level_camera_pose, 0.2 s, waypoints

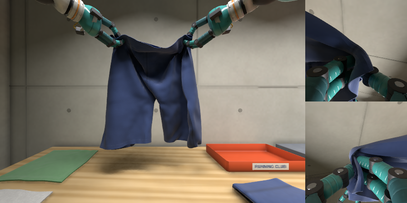R 143 -244 461, -66 20 72, 13 98 -16, 0, tips 0 -8 146, 12 9 148, -12 5 147. L -133 -246 461, 57 13 81, -2 -99 17, 0, tips 0 7 146, 12 -3 147, -12 -5 147. Base. Head 0 0. Camera 314, 0 0 100, 100 0 0
R536439365434520572513598484000t500500500i500500500m500500500 L467439365557513581498401517000t500500500i500500500m500500500 B500500500 E500500

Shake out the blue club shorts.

R536439365431525568514597478000t500531479i500473485m500474484 L466438365556518581496403524000t500468478i500526484m500524485 E500501
